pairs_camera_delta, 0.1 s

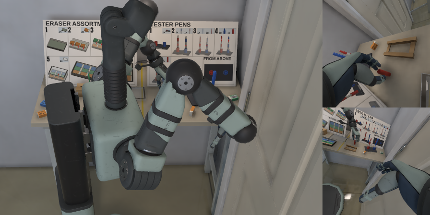R 186 94 1314, -43 59 69, 39 -56 73, 81, tips 13 -10 103, 18 89 104, 3 89 105, -11 90 102. L 14 -84 1782, -3 75 65, -86 -36 37, 25, tips 13 -20 104, 20 -58 105, 5 -58 105, -8 -34 56. Base. Camera 1158, 4 -75 -66

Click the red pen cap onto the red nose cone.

R: rotation rx=+0.1 ry=+0.0 rz=+0.0 | L: position x=+0 y=+0 z=+0 grip=-9 thumb thumb_x=+0 thumb_y=-5 thumb_z=+0 index index_x=+0 index_y=+4 index_z=+0 middle middle_x=+0 middle_y=+5 middle_z=+0 ring ring_x=+0 ring_y=+0 ring_z=+0 | base forward=+0 left=+0 turn_left=+0.0
